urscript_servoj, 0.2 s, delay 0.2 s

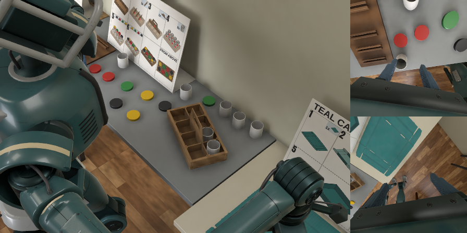R joints 95 55 -75 84 -89 109 -150, 500 -344 343, 0 0 -100, 0 -100 0, 110. L joints 36 130 -109 117 108 -22 -18, 28 558 95, 1 0 -100, 25 -97 0, 60. Torso joints 439. Base. Camera 269 -727 1124, 6 68 -73, 100 -8 1
servoj([1.6534, 0.9514, -1.3153, 1.4698, -1.5527, 1.8965, -2.6126]) # right
rq_move(0) # right
servoj([0.6339, 2.2678, -1.8977, 2.0339, 1.8927, -0.3856, -0.3175]) # left
rq_move(115) # left
set_torso([0.439])
set_base([0.000, 0.000, 0.0000])

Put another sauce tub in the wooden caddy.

servoj([0.7387, 2.2685, -2.0124, 1.9515, 1.9500, -0.4023, -0.4601]) # left
set_base([0.000, 0.000, -0.0002])
